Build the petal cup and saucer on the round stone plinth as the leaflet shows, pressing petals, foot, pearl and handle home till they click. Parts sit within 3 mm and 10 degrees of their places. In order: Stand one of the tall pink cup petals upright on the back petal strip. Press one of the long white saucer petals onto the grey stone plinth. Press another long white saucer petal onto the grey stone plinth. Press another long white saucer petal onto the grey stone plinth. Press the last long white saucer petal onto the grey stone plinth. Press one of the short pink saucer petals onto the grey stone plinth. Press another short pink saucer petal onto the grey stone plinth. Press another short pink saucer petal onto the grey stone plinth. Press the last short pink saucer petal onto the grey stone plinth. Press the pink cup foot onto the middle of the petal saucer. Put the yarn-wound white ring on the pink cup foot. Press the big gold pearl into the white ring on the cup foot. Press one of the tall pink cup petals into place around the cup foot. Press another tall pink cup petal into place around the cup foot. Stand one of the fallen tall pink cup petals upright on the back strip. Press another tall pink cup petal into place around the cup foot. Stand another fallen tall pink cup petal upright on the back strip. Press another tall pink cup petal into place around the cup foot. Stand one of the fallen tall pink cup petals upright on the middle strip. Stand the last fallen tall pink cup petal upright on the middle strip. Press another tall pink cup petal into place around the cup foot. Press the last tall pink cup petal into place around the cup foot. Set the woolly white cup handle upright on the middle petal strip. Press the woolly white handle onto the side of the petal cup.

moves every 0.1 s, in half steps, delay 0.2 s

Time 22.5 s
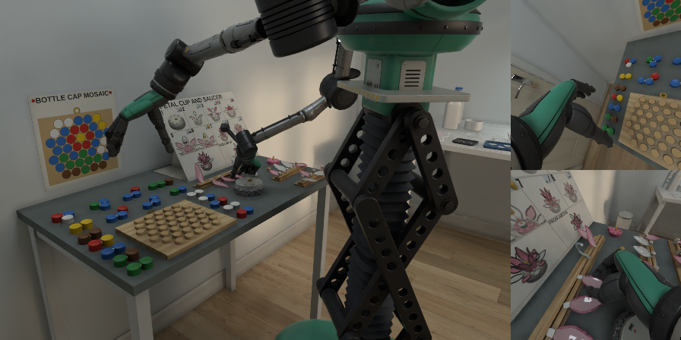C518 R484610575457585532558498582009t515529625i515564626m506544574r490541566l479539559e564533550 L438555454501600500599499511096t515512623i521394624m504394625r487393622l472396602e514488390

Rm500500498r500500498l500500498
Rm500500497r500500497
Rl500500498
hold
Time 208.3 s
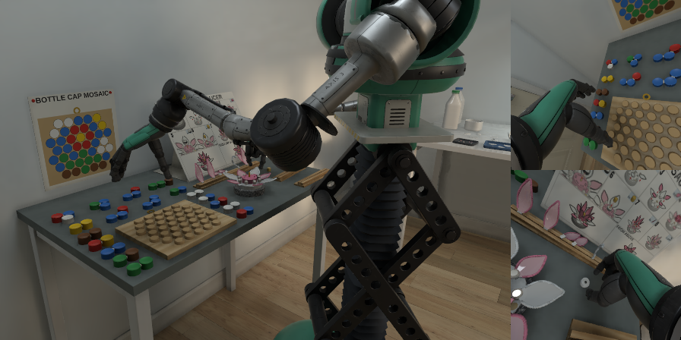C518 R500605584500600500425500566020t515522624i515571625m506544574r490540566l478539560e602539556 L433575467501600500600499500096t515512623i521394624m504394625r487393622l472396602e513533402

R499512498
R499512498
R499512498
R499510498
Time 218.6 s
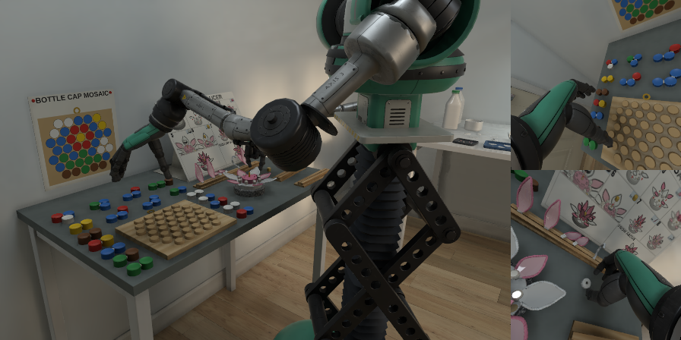C518 R500606584500600500425500566020t515522624i515571625m506544574r490540566l478539560e601540554 L433575467501600500600499500096t515512623i521394624m504394625r487393622l472396602e513533402

R499512498
R499512498
R500512500
R500512500
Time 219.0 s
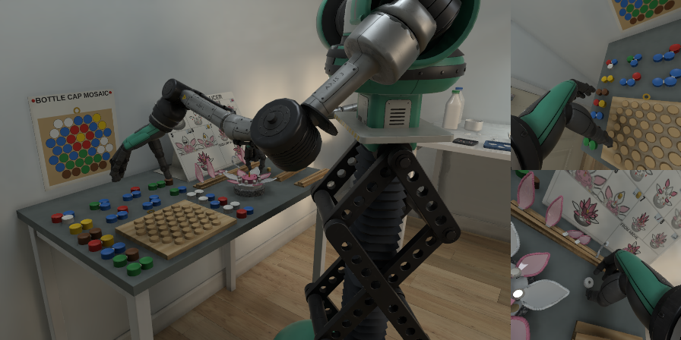C518 R500608583500600500425500566020t515522624i515571625m506544574r490540566l478539560e601541553 L433575467501600500600499500096t515512623i521394624m504394625r487393622l472396602e513533402

R500510500
R500512500
R500512500
hold
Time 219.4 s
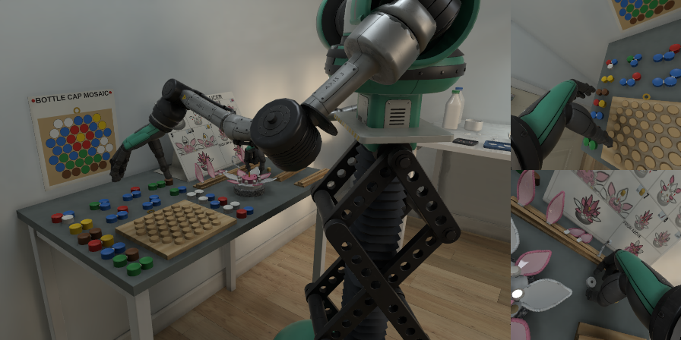C518 R500611583500600500425500566020t515522624i515571625m506544574r490540566l478539560e600542553 L433575467501600500600499500096t515512623i521394624m504394625r487393622l472396602e513533402

R500500500
hold
R500500500
hold
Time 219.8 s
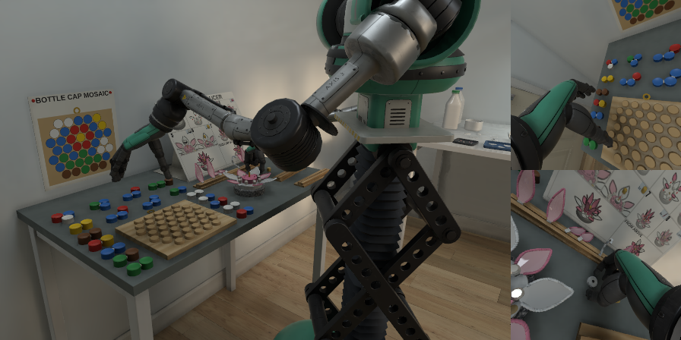C518 R500612583500600500425500566020t515522624i515571625m506544574r490540566l478539560e600542553 L433575467501600500600499500096t515512623i521394624m504394625r487393622l472396602e513533402

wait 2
Rt501503500i500498500
Rt500505500i500495500
hold
Rt500505500i500495500
Rt500504500i500494500
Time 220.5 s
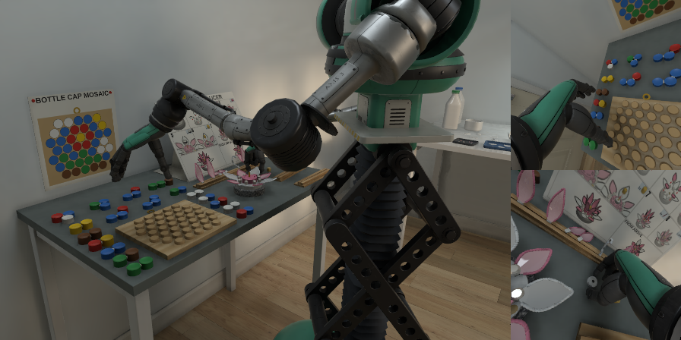C518 R500612583500600500425500566015t515526624i515568626m506544574r490540566l478539560e600542553 L433575467501600500600499500096t515512623i521394624m504394625r487393622l472396602e513533402

Rt500504500i500494500
Rt500504500i500494500
Rt500502499i500496498r500500499
R502496499t501503499i501495498m500500498r500500498l501500498
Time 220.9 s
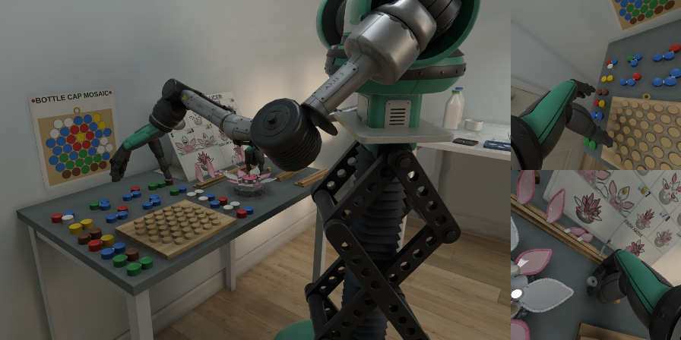C518 R500612583500600500425500566011t515529625i515565626m506544574r490540566l478539560e600542553 L433575467501600500600499500096t515512623i521394624m504394625r487393622l472396602e513533402

R502492499m500500497r500500497
R500486500i500497499r500500497l500500497
R500484500t500504499m500500497
R500486500
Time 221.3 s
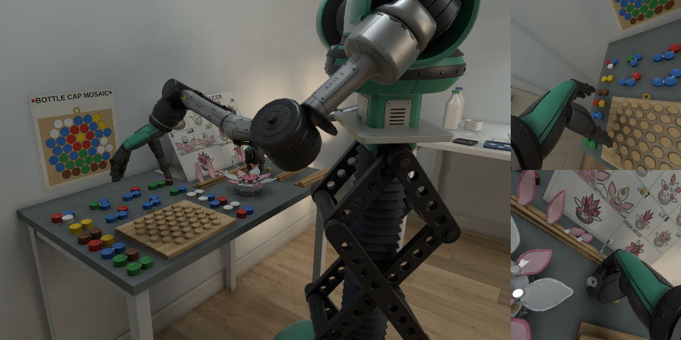C518 R500610583500600500425500566011t515528624i515563625m506544572r490540564l479539558e600542553 L433575467501600500600499500096t515512623i521394624m504394625r487393622l472396602e513533402

R498490501m500500498r499501499l500501499
hold
hold
hold
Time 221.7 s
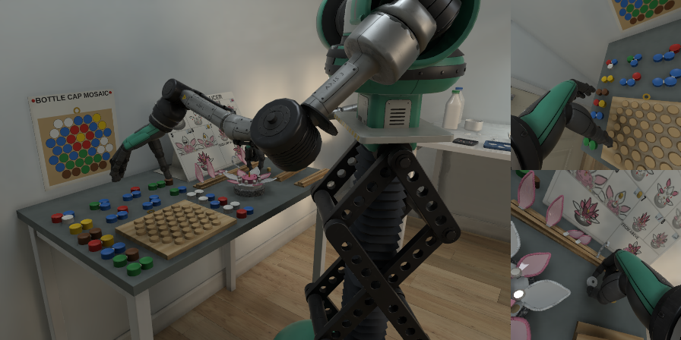C518 R500608583500600500425500566011t515528624i515564625m506544569r490541562l478540556e601541553 L433575467501600500600499500096t515512623i521394624m504394625r487393622l472396602e513533402

R502494499
R502486499
R502476496
R498470491
R498462481
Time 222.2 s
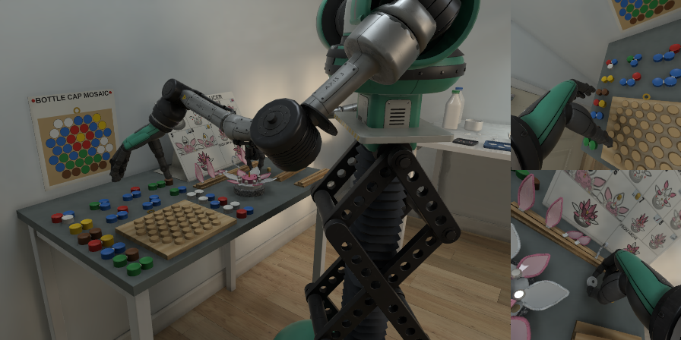C518 R500605583500600500425500566011t515528624i515564625m506544569r490541562l478540556e601541554 L433575467501600500600499500096t515512623i521394624m504394625r487393622l472396602e513533402

R497456471
R497452458
R495448447
R494448433
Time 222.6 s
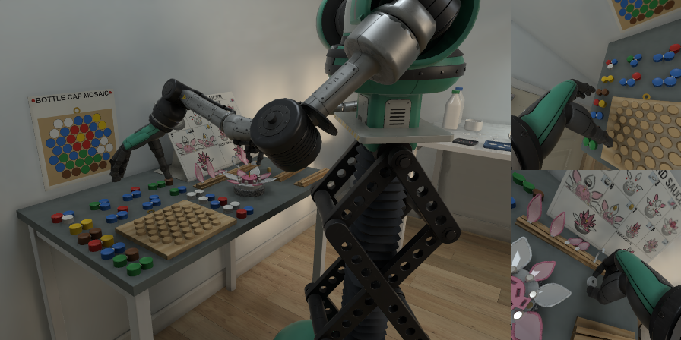C518 R499597578500600500425500566011t515528624i515564625m506544569r490541562l478540556e603540552 L433575467501600500600499500096t515512623i521394624m504394625r487393622l472396602e513533402

R490448422e496510480
R490456412e492514478
R490464410498500501500e488518473
R491480414e486520470
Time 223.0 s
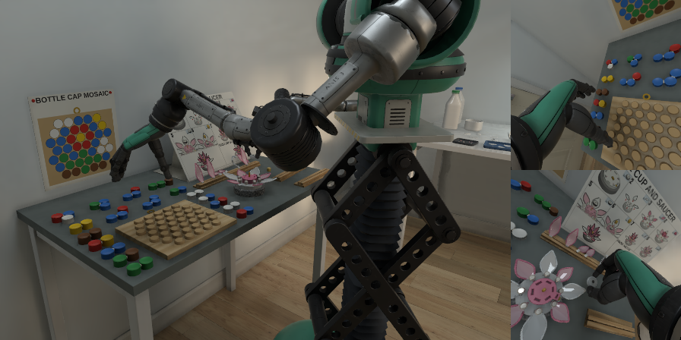C518 R498587562500600501425500566011t515528624i515564625m506544569r490541562l478540556e602542548 L433575467501600500600499500096t515512623i521394624m504394625r487393622l472396602e513533403

R492496424e487516472
R494518445e489510480
R496534467e494502499
R499534486e498500510
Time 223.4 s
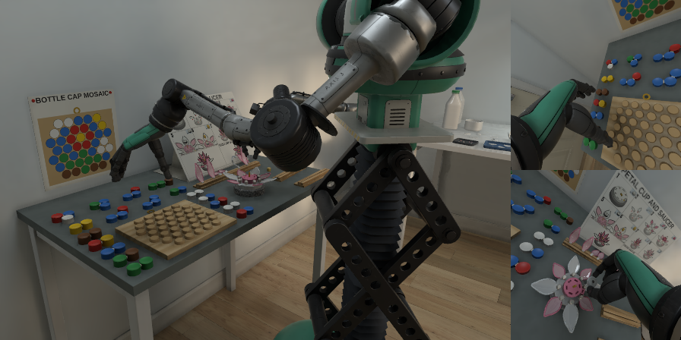C518 R496587546500600500425500566011t515528624i515564625m506544569r490541562l478540556e600546542 L433575467501600500600499500096t515512623i521394624m504394625r487393622l472396602e512533402

R500526497
R501516502
R500508500
R500504500
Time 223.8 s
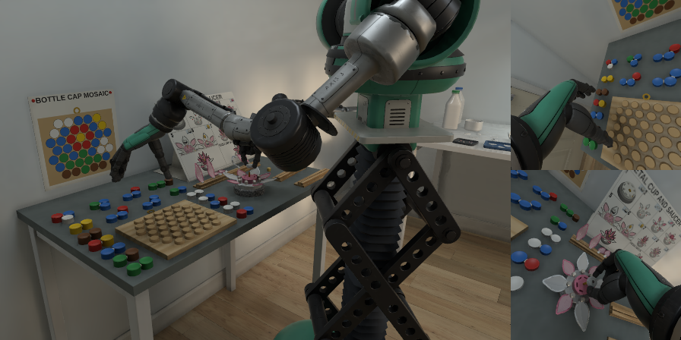C518 R496592545500600500425500566011t515528624i515564625m506544569r490541562l478540556e600546543 L433575467501600500600499500096t515512623i521394624m504394625r487393622l472396602e512533402

hold
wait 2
R499500498
R498504494
R496506493
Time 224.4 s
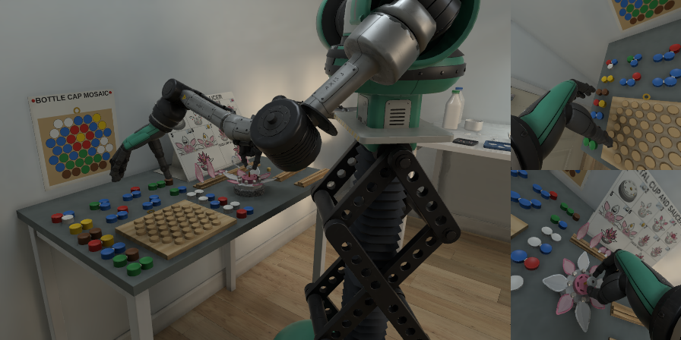C518 R496592545500600500425500566011t515528624i515564625m506544569r490541562l478540556e600546543 L433575467501600500600499500096t515512623i521394624m504394625r487393622l472396602e512533402

R496510495
R499510498
R500512500
R500512500
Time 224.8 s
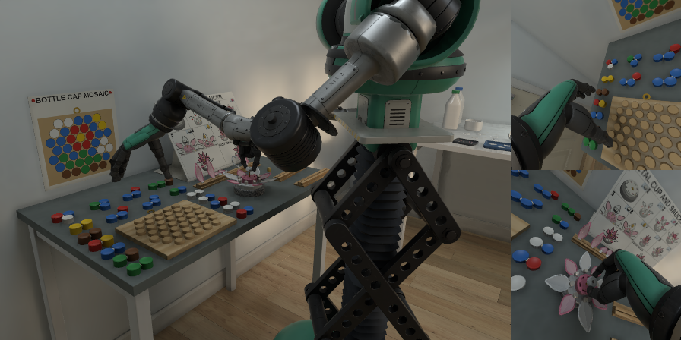C518 R495594544500600500425500566011t515528624i515564625m506544569r490541562l478540556e599546542 L433575467501600500600499500096t515512623i521394624m504394625r487393622l472396602e512533402

R500512500
R500512500
R502512499
R502512499
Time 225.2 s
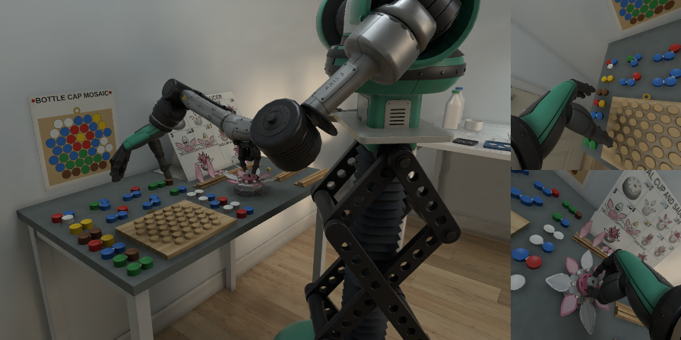C518 R495597544500600500425500566011t515528624i515564625m506544569r490541562l478540556e599546542 L433575467501600500600499500096t515512623i521394624m504394625r487393622l472396602e512533402

R502512499
R500510500
hold
hold
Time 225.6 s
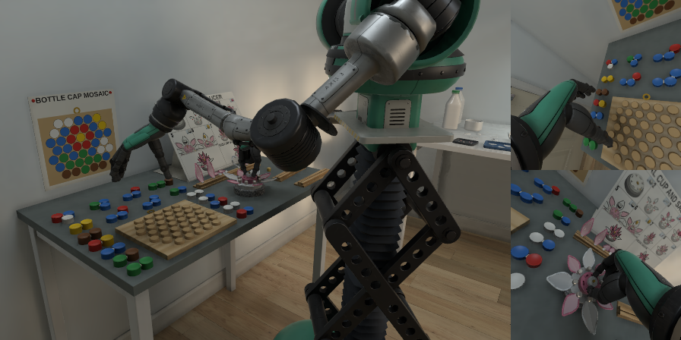C518 R495599544500600500425500566010t515529624i515565625m506544569r490541562l478540556e599546542 L433575467501600500600499500096t515512623i521394624m504394625r487393622l472396602e512533402

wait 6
Rt500502500i500498500
Rt500501500i500499500
Rt500499500i500501500
Rt500498500i500501500
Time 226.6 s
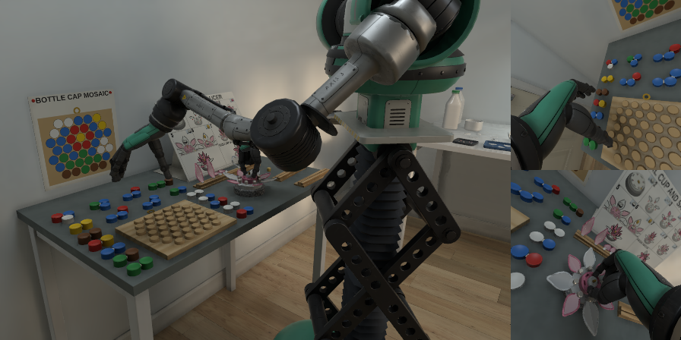C518 R495599544500600500425500566011t515529624i515565626m506544569r490541562l478540556e599546542 L433575467501600500600499500096t515512623i521394624m504394625r487393622l472396602e512533402

Rt500497500i500502500
Rt500497500i500503500
Rt500497500
Ri500503500
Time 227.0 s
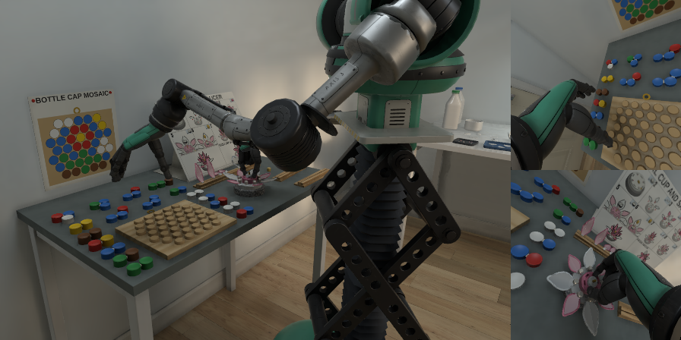C518 R495599544500600500425500566014t515526624i515567625m506544569r490541562l478540556e599546542 L433575467501600500600499500096t515512623i521394624m504394625r487393622l472396602e512533402

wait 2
Ri499502500
R500498500
hold
Ri500500499m500500501r500500501l500500501
Ri500499500m500500502r500500502
Rl501499503
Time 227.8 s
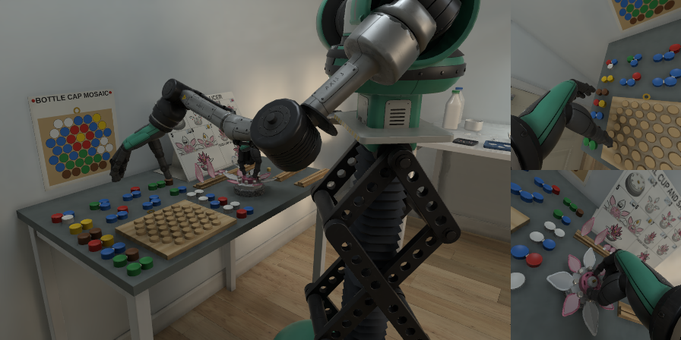C518 R495599544500600500425500566017t514525624i515570625m507544570r490541563l478540557e599546542 L433575467501600500600499500096t515512623i521394624m504394625r487393622l472396602e512533402

Rm500500502r500500502
R500498500m500500502r500500502
R500490500m500500502
R501482502m500500502
R502472506
R507470518r500500501
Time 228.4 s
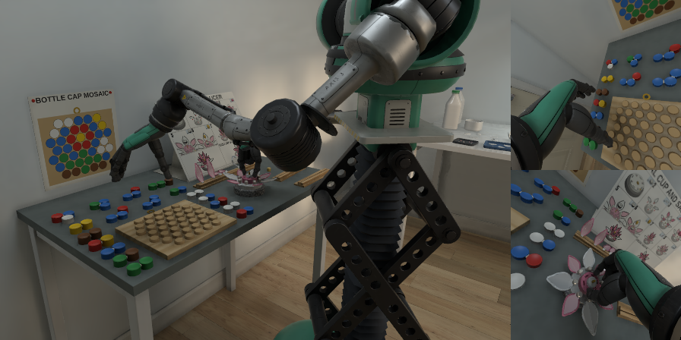C518 R496597545500600500425500566017t514525624i515569625m507543573r490541565l479539559e599546542 L433575467501600500600499500096t515512623i521394624m504394625r487393622l472396602e512533402

R514472535t501503500i501496500m499500500r500500499
R520480556t501500500i500499500m500500501r500500501
R527488574t501501500i501498500
R533496587t500503499i500497499m500500499r500500499l500500499
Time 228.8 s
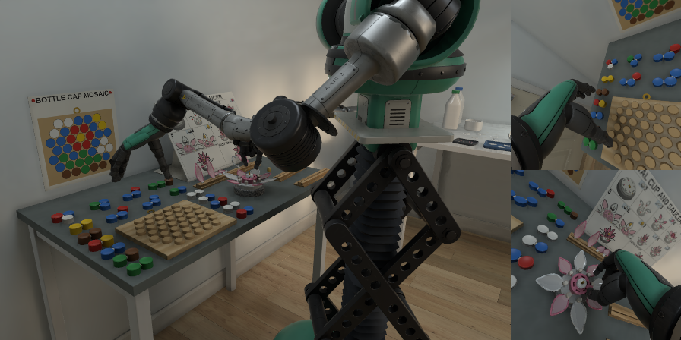C518 R498592551500600500425500566014t515526624i515567625m506543573r490541565l479539559e602544545 L433575467501600500600499500096t515512623i521394624m504394625r487393622l472396602e512533402

R536502597t500499500i500499500m500501500r500499500l500500501
R540508605502500499500t500502500i500497500m500500499r500500499l500500499
R539514607i500498500m500500498r500500498l500500498e527456540
R537520604t500502500m500500497e522458539
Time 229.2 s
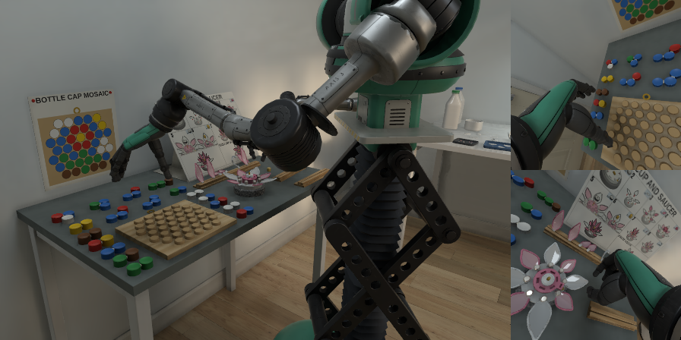C518 R506592573500600500425500566013t515527624i515566625m507543573r490540565l479539559e609536552 L433575467501600500600499500096t515512623i521394624m504394625r487393622l472396602e513533402

R534522594t500500501i500502500m500500502r500500501l500500501
R531524581m500500502
R525526565t500499500
R518528547m500500501
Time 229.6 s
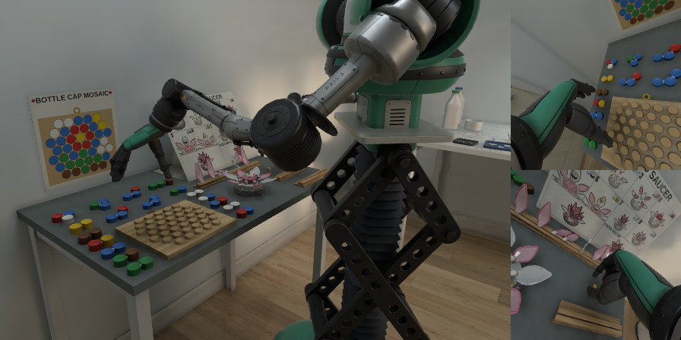C518 R512596590500600500425500566012t515527625i516566625m507543573r490540565l478539559e612528559 L433575467501600500600499500096t515512623i521394624m504394625r487393622l472396602e512533402

R511524530
R507520515
R502514506
R501508502
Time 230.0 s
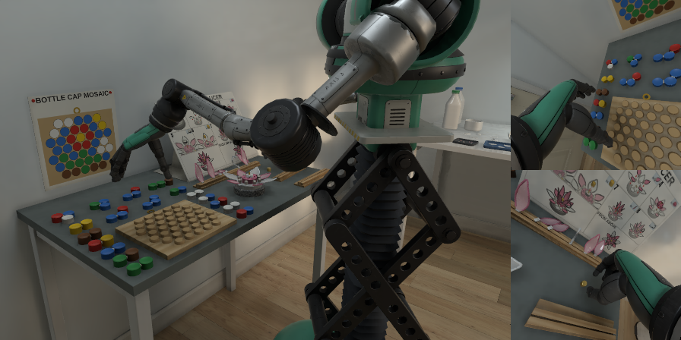C518 R514601597500600500425500566013t515527624i516567625m507543574r490540566l478539559e612527561 L433575467501600500600499500096t515512623i521394624m504394625r487393622l472396602e512533402

R500502500
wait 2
R499508498
R495518497
R495526497
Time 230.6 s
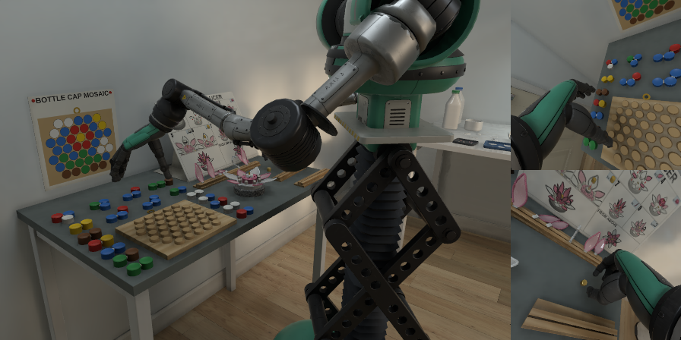C518 R515603597500600500425499566013t515527624i516567625m507543574r490540566l478539559e612528561 L433575467501600500600499500096t515512623i521394624m504394625r487393622l472396602e512533402

R497528497
R499528498
R499524498
R499518498
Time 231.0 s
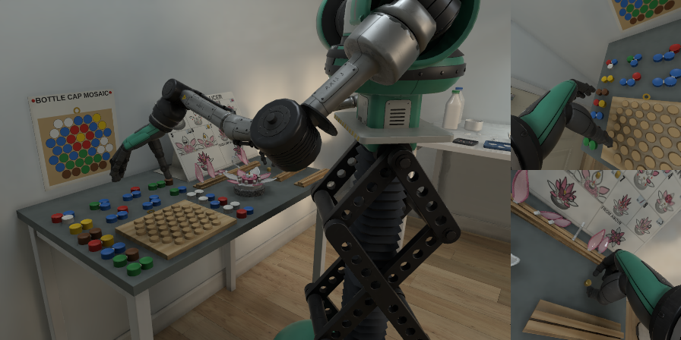C518 R514608597500600500425500566013t515527624i516567625m507543574r490540566l478539559e610531559 L433575467501600500600499500096t515512623i521394624m504394625r487393622l472396602e512533402

R500512500
hold
hold
hold
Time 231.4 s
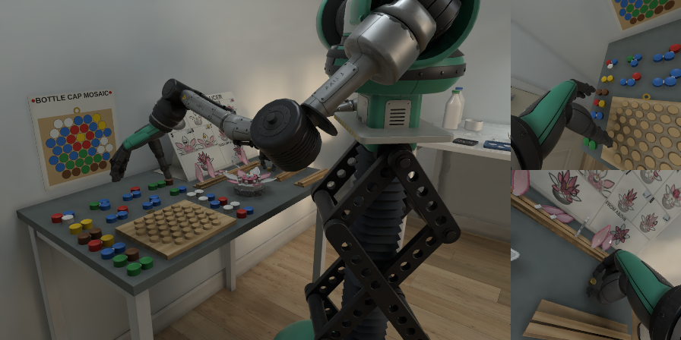C518 R514612597500600500425500566013t515527624i516567625m507543574r490540566l478539559e609532559 L433575467501600500600499500096t515512623i521394624m504394625r487393622l472396602e512533402

Rt500505499i500495499m500500498r500500499l501500499
Rt500501500i500499500m499500500r500500501l501500500
Rt500504500i500496500
Rt500502501m500500501r500500501
Ri500496500
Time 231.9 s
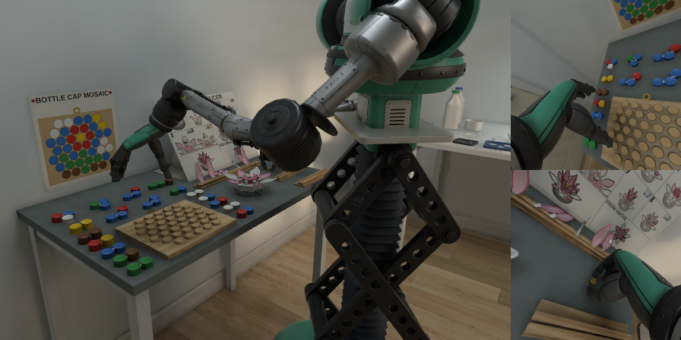C518 R514612597500600500425500566010t515529624i516565625m506543574r490540566l479539559e609532559 L433575467501600500600499500096t515512623i521394624m504394625r487393622l472396602e512533402

Rt500503500i500496500
Rt500505500i500496500
Ri500496500
Rt499500500i500499500
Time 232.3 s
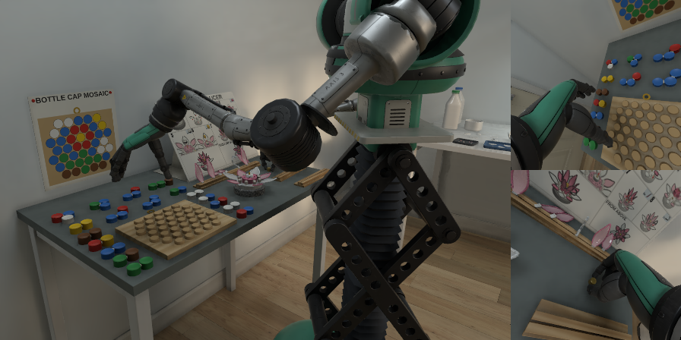C518 R514611597500600500425500566004t515532624i516561625m507543574r490540566l479539559e609532559 L433575467501600500600499500096t515512623i521394624m504394625r487393622l472396602e512533402

Rt500504499i500496499m500500499r500500499
Rt500505498i501495498m500500497r500500497l500500497
Rt501507498i501493498
Rm500500497r500500497
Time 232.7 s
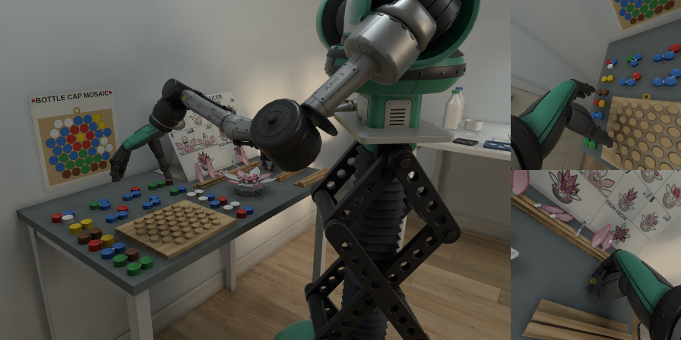C518 R514611597500600500425500566003t515533625i516559625m507543573r490540565l479539559e609532559 L433575467501600500600499500096t515512623i521394624m504394625r487393622l472396602e512533402

Rm500500497r500500497l500500498
Rm500500497r500500497l500501498
Rm500500497
hold
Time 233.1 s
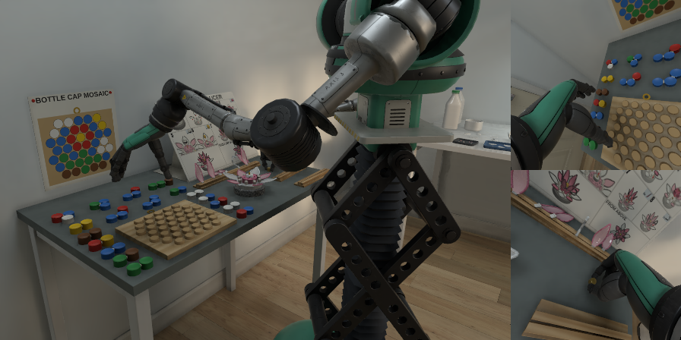C518 R514611597500600500425500566003t515533624i516559625m507544568r490540561l478540555e609532559 L433575467501600500600499500096t515512623i521394624m504394625r487393622l472396602e512533402

R500498500m500501498r500501498l500500499
R500492500
R500488500
R500484500
R500486500
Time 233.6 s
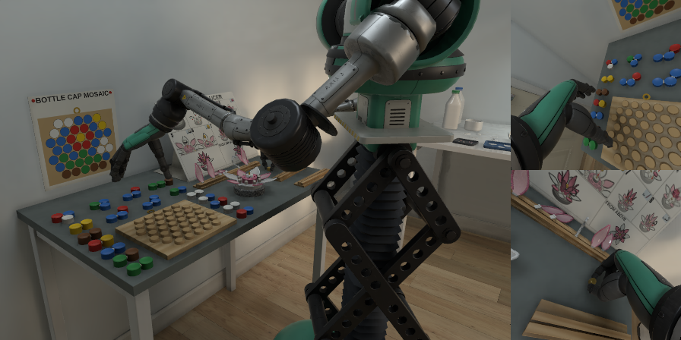C518 R514610597500600500425499566003t515533624i516559625m507545567r490541559l478540554e609532559 L433575467501600500600499500096t515512623i521394624m504394625r487393622l472396602e512533402

R500488500
hold
hold
hold
